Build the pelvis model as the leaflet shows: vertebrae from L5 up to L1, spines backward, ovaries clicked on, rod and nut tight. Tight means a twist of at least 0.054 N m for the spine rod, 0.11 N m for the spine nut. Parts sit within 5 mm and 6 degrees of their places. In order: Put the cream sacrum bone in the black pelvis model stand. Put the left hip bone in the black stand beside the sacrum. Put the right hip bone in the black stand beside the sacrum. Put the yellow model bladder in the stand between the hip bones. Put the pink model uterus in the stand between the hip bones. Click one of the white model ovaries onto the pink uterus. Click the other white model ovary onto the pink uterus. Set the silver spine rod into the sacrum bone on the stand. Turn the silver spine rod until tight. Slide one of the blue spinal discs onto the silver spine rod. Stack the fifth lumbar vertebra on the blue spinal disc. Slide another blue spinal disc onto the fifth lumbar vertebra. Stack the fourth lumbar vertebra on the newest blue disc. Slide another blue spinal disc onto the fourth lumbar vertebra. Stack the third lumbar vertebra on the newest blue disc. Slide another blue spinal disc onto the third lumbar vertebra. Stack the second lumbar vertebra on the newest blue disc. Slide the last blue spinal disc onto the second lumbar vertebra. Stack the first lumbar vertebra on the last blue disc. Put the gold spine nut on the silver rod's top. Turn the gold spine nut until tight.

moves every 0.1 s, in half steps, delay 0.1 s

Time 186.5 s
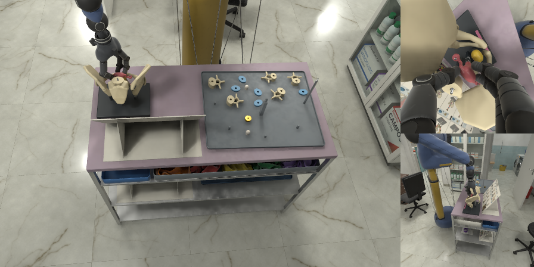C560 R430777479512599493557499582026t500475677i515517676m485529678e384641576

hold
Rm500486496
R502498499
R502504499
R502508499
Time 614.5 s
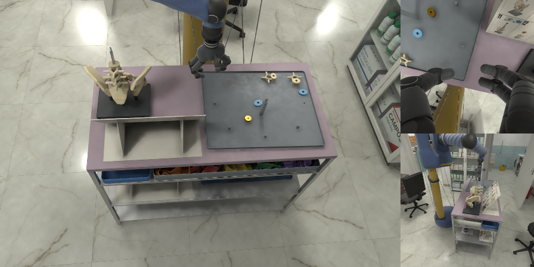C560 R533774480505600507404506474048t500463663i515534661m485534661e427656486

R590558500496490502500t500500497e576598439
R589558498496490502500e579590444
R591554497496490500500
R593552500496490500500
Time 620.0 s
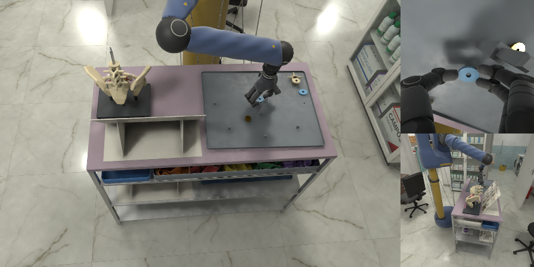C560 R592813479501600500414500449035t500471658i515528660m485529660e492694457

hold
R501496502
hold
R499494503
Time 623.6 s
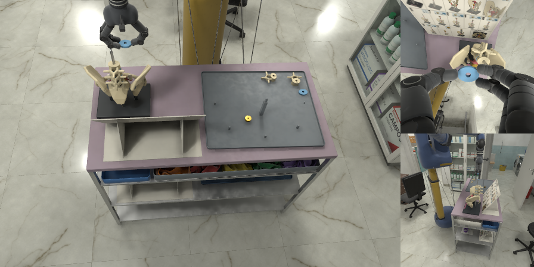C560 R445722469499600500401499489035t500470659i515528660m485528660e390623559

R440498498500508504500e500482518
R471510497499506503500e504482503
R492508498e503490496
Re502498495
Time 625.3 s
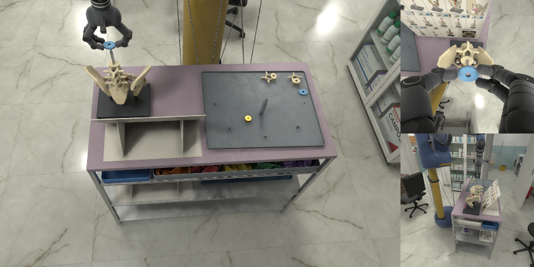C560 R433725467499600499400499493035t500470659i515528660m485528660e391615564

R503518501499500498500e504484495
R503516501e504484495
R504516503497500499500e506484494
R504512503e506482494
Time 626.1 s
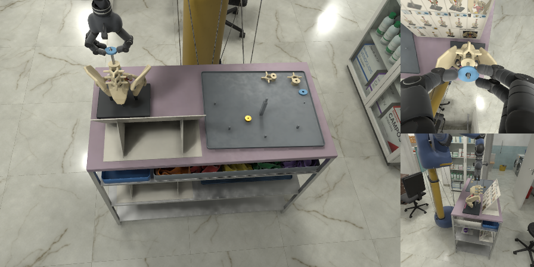C560 R434731467500600498400500493035t500470659i515528660m485528659e393609564

hold
R503508501
R503522501
R503542501499500498500
R503556501
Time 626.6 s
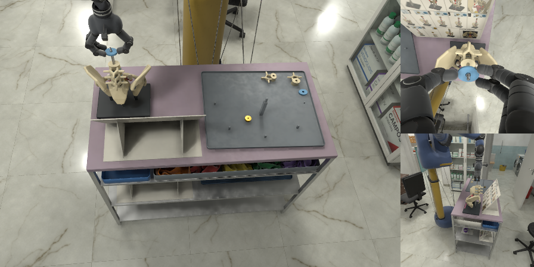C560 R434735467500600498400500493035t500470659i515528660m485528659e393611563

R503550501e496526480
R503536501
R503524501
R504516503
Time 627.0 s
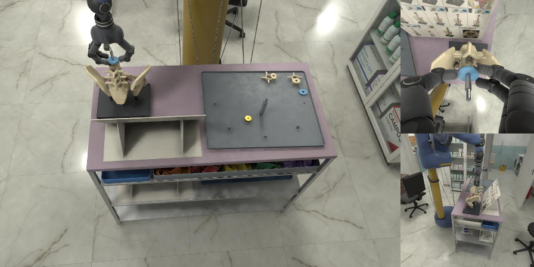C560 R434744467501600498400501493035t500470659i515528660m485528659e392614560

R504506503
Rt500505498i500496498m500496499
R503498501t500502499i500499499m500499499
Rt500499500i500501500m500501500
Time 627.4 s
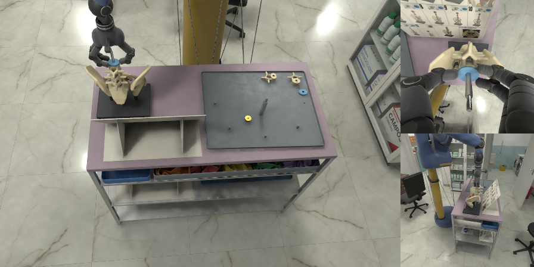C560 R434747467501600498400500493035t500470659i515528660m485528660e392614560

Rt500498500i500502500m500502500
Rt500496500i500503500m500503500
Rt500495500i500504500m500505500
Rt500495501i500505501m500505501
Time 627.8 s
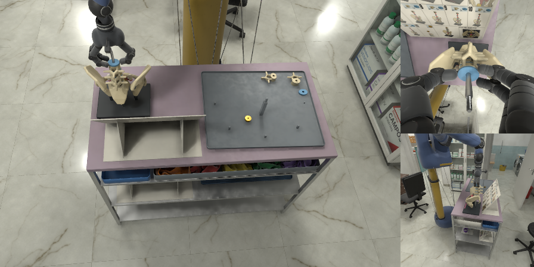C560 R434747467501600498400500493041t500467659i515530660m485531660e392615559

hold
hold
hold
R502484504
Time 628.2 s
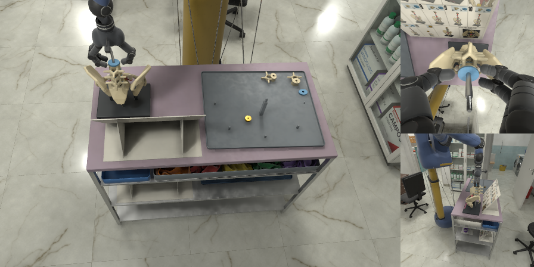C560 R434747467501600498400500493049t500463660i515534661m485535661e392615560

R502466504
R502436504e502486512
R501412502e503480519
R501402502e507474517
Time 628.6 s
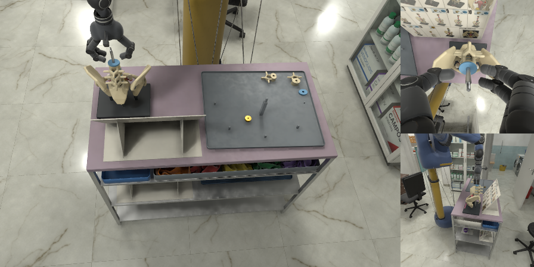C560 R433735468500600497400500493049t500463660i515534661m485535661e393610564

R504406500
R508424498e516456501
R518452500e521448489
R541480501502498499500t500502499i500499499m500498499e514470479
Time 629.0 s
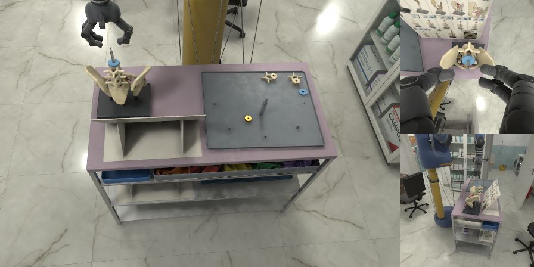C560 R435719468500600498400500493049t500463660i515534661m485535661e396601567

R566504506501496497500t500501500i500501500m500499500e505502470
R588526508501496497500t500502499i500499499m500498499e498524458
R600540510t500499500m500499500e496534446
R606548512499496498500t500501499i500498499m500498499
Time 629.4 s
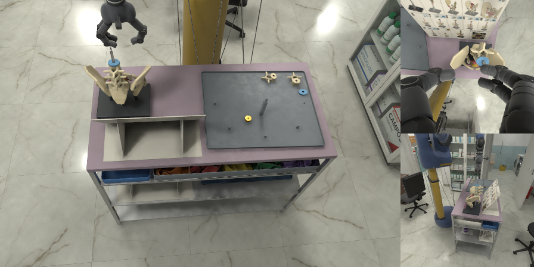C560 R452724469501600498400501491046t500465659i515534660m485533660e396603559

R607550514i500499500m500500501
R605550515501496497500m500501500
R600550513m500501500e505548425
R599550511499498498500
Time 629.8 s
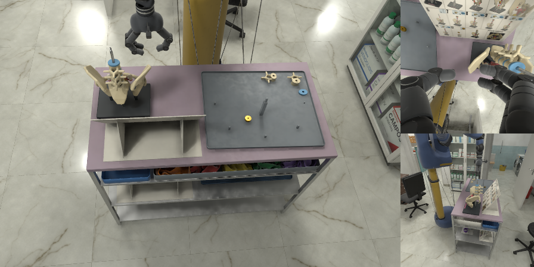C560 R474735472502600498401502488045t500465658i515533660m485534660e398611543

R599550511499496498500
R598550509
R597550508501498497500
R599552511499496498500
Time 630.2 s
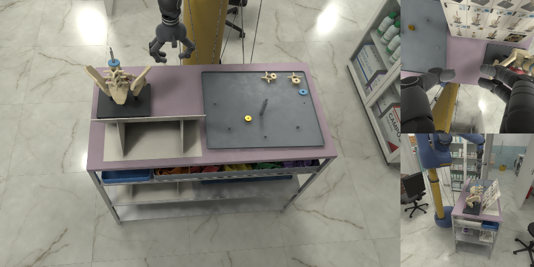C560 R495747474503600498401503486045t500465658i515533660m485534660e403623523

R600556513499496498500
R601552516
R605548519499498498500
R603546520499496498500
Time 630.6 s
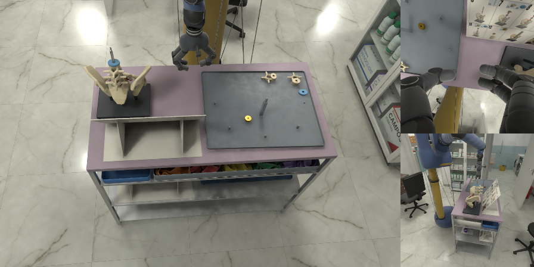C560 R514757476504600498401504485045t500465658i515533660m485534660e411634507

R604546517500496500500
R605544515500496500500
R605544515
R605544519498496501500
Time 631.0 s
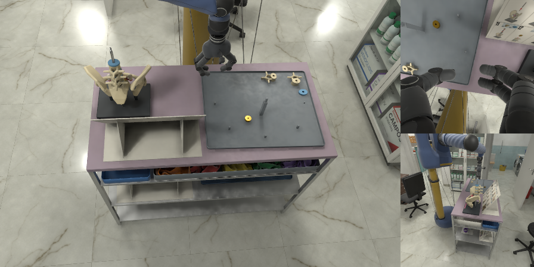C560 R539769480504600499402504482045t500465658i515533660m485534660e431660482

R603544523e593586432
R603540523498496501500
R605534523
R601534528500496500500e601558451
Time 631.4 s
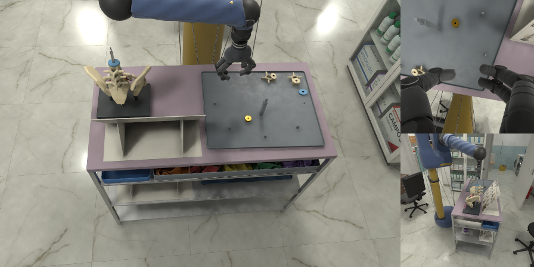C560 R561779484504600499402503479045t500465658i515533660m485534660e454680468

R597534530e604536452
R599532529498498501500e610520451
R602534530498496501500e621506452
R606536530500496500500e627490453
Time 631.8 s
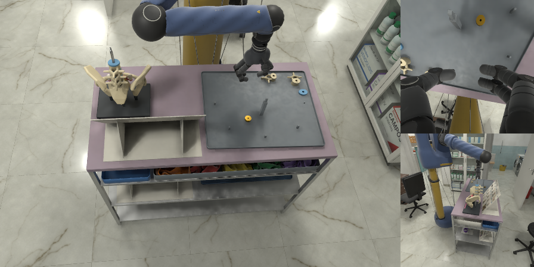C560 R583787490503600499403503477045t500465658i515533660m485534660e481685457

R605534531500496500500e630480458
R606530530500496500500e637470464
R608528529500496500500e642460470
R606528534501496502500e649456478
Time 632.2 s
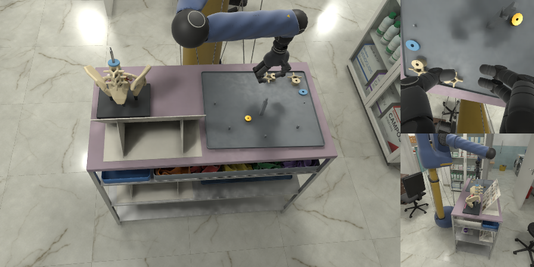C560 R603794495502600499403502474045t500465658i515533660m485534660e505682451

R604528538e644468489
R601528541500496500500e626498503
R598526543500496500500e610520512
R596520544500496500500
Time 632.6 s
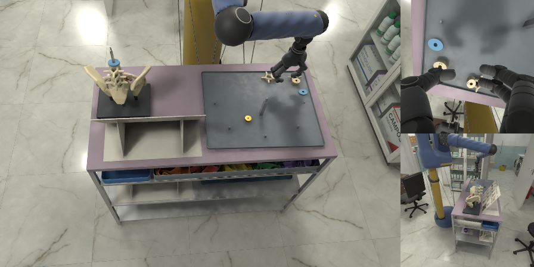C560 R628801505500600499404500471045t500465658i515533660m485534660e544677450

R589516539500496500500
R564512532500496500500
R539508522
R515502512
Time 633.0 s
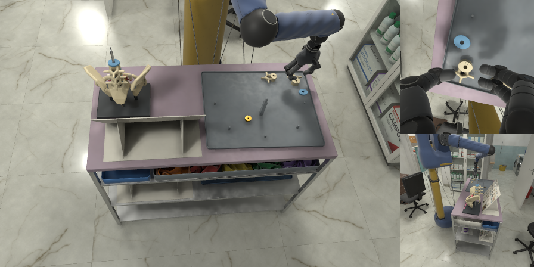C560 R642805511499600500405499469045t500465658i515533660m485534660e560681454

hold
hold
hold
hold
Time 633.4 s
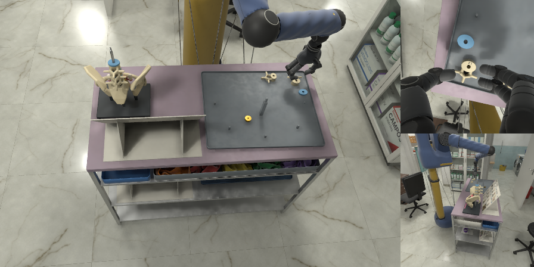C560 R643805511500600500405500469045t500465658i515533660m485534660e560681454

hold
R500498504
R498496505
R497496506
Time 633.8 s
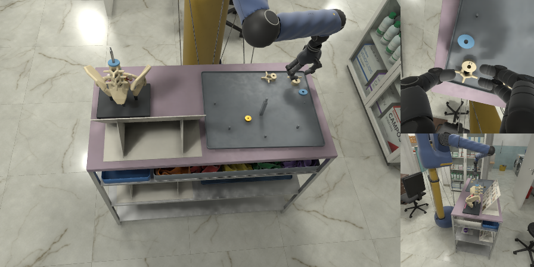C560 R643805512500600500405500469045t500465658i515533660m485534660e560682454

hold
hold
R501498502
R501504502
R501516502
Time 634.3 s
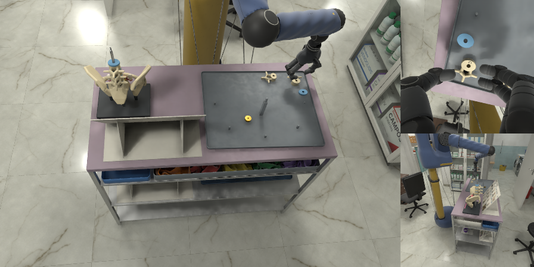C560 R642805512500600500405500469045t500465658i515533660m485534660e560682454

R502534504
R501552506
R501556506500500500500
R501542502
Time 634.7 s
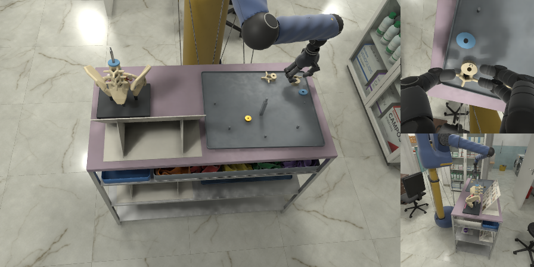C560 R643814512500600500405500469045t500465658i515533660m485534660e561688456

R500526500
hold
hold
hold
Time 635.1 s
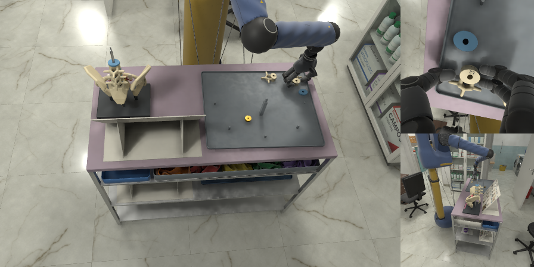C560 R643819512500600500405500469045t500465658i515533660m485534660e561690456

R500498504t500507500i500495500m500495500
hold
Ri500495500m500495500
Rt500503500i500495500m500495500
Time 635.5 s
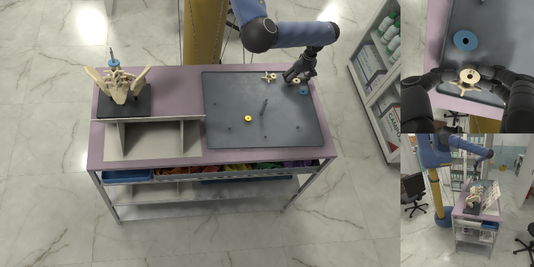C560 R643819512500600500405500469036t500471658i515529660m485530660e561691456

Rt500499500i500495500m500495500
Rt500498500i500499500m500499500
Rt500501498i500499499m500499499
Rt500506497i500498498m500498498
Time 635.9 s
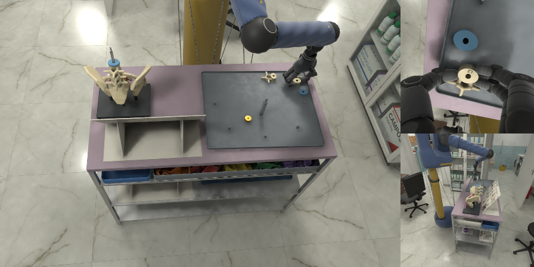C560 R643819512500600500405500469034t500470659i515526660m485527660e561691456

Rt500507497i500496498m500496498
hold
Rt500506499i500494499m500494499
hold
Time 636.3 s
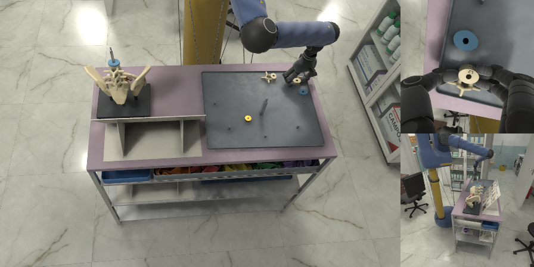C560 R643819512500600500405500469031t500473657i515526659m485527659e561691456

Ri500494498m500494498
R499494503t500506498
R499486503
R501476502
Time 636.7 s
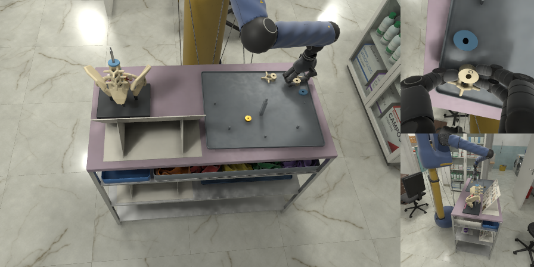C560 R643819512500600500405500469031t500473658i515526660m485527660e561690456

R501464502e501474493
R499460503
R501466502
R499476503
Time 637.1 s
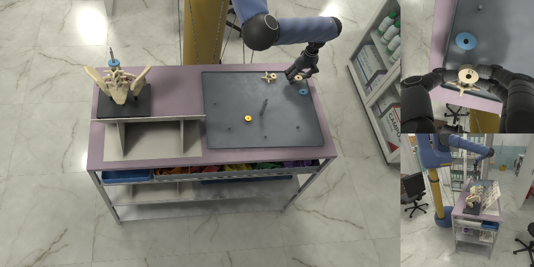C560 R643812512500600500405500469031t500473658i515526660m485527660e561685455

hold
hold
hold
hold
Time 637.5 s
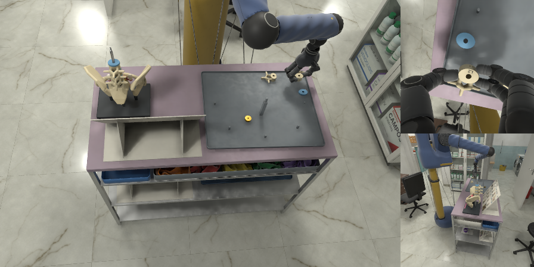C560 R643810512500600500405500469031t500473658i515526660m485527660e561684455

R498492501500504500500
R492486498500512500500
R475478491500522500500
R458472484500528500500
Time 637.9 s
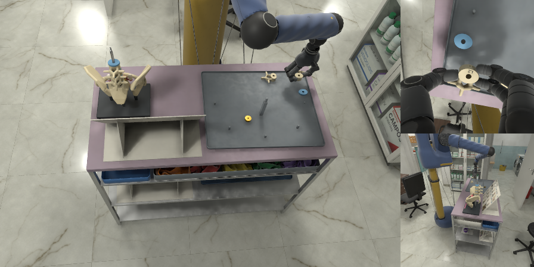C560 R641808511500600500403500475031t500473658i515526660m485527660e560684454

R434466478501536497500
R416462474501540497500
R403460470502542499500
R401458471502542499500e378468488
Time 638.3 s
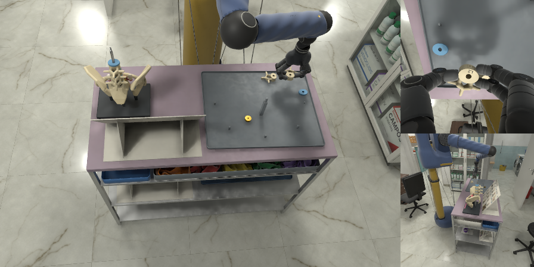C560 R623800504502600500400502506031t500473658i515526660m485527660e536680449

R397460473502542499500
R400462474503538501500
R398462475503538501500
R396460474503540501500
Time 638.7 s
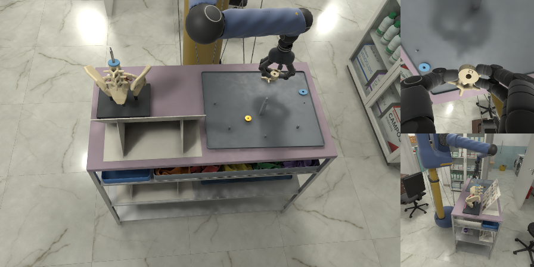C560 R601792497503600501407503536031t500473658i515526660m485527660e508673449

R397458476501538502500
R400456478501538502500e372464527
R402456477503538501500e370464537
R402456477503538501500e366468546
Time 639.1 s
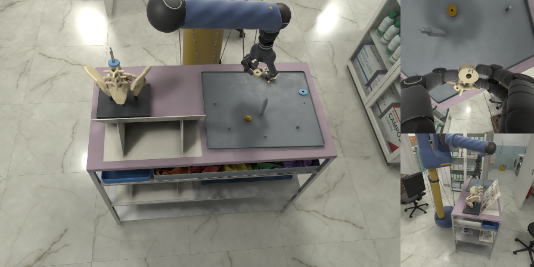C560 R579783491504600501421503561031t500473658i515526660m485526660e480666454

R397456477503538501500e363468557
R394454479501538502500
R392454480501540502500
R396454478503540501500
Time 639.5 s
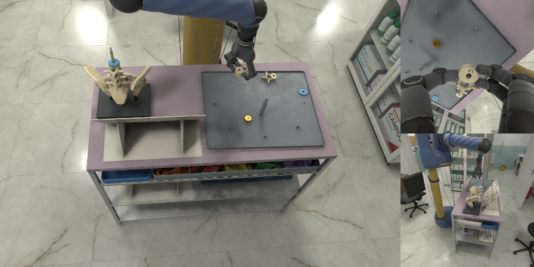C560 R556774486505600501442502582031t500473658i515526660m485526660e451659468

R397456480503538501500
R397458485501538502500
R399452485501540502500
R399446485501540502500
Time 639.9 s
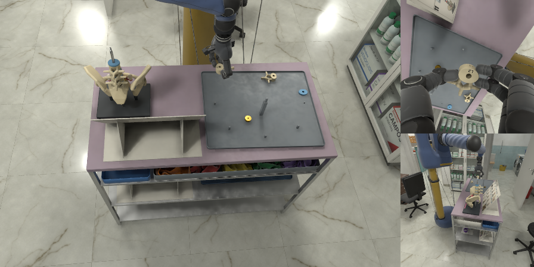C560 R534764481505600501469500595031t500473658i515526660m485526660e426655487

R398446486502538504500e409490607
R400450490504538503500e419488604
R400452490503540501500
R399454488501540502500
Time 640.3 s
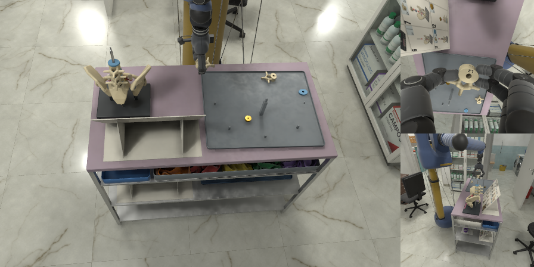C560 R511754477506600502498499600031t500473658i515526660m485526660e407652510

R399456488502540504500
R402454486502540504500
R401452484501540502500e460464591
R398450486501540502500e465448591
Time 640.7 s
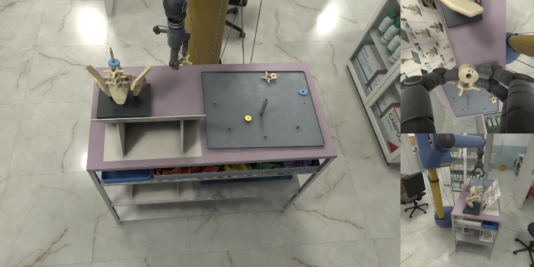C560 R489744474505600501528497596031t500473658i515526660m485526660e396647531

R400448490502540504500e470444584
R403446492502542504500e478450575
R403446492500542504500e482452573
R402448491499544503500e487452570
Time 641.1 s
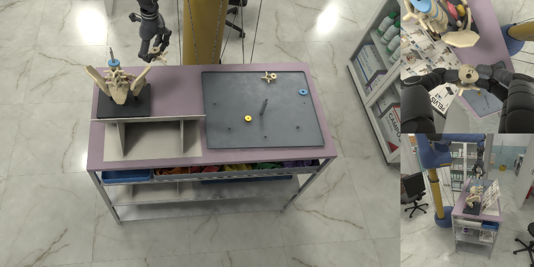C560 R470734471504600501553497585031t500473658i515526660m485526660e392638544

R403452492501544502500e493450563
R402452495501544502500e495454559
R401456496501546502500e497462554
R405464496499548503500e499466546
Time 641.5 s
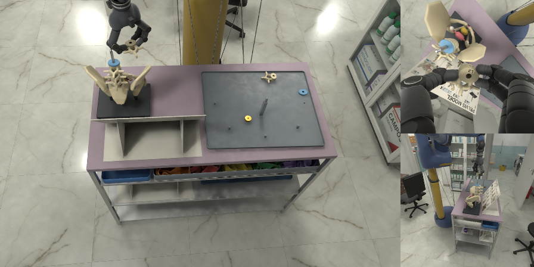C560 R446723469504600500580496559031t500473658i515526660m485526660e389626562

R423478496500544504500e504458529
R446490497501536502500e510450515
R471498497501524502500e509458504
R487500498499514503500e507474496
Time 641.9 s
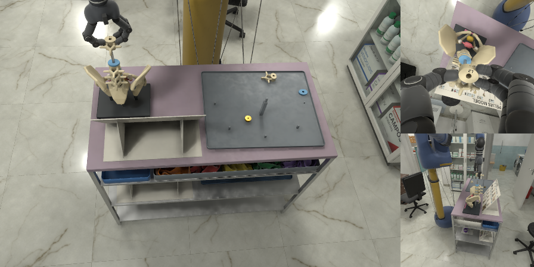C560 R432721468503600500593497536031t500473658i515526660m485526660e390616567

R499500498498508501500e504488495
hold
hold
R501498502
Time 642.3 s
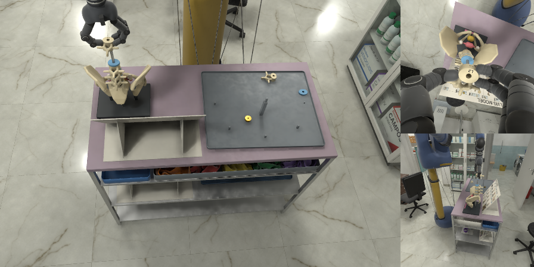C560 R432721468503600500595497532031t500473658i515526660m485526660e391614568

hold
R504504500e503494489
R506508499e508484485
R506512499502498499500e508478485
